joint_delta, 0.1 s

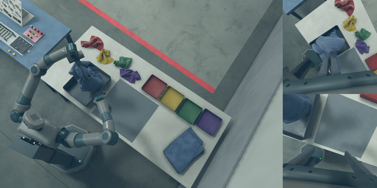R joints -21 129 30 125 -57 73 -133, 445 -342 1082, 0 0 -100, 0 -100 0, 128. L joints 122 -1 -88 44 112 -113 104, 659 -16 1278, 0 0 -100, 81 -59 0, 8. Torso joints 655. Base. Camera 57 -792 2976, 33 10 -94, 42 -91 5

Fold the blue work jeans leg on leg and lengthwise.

R500500500501500500500500 L501499500499500499499496
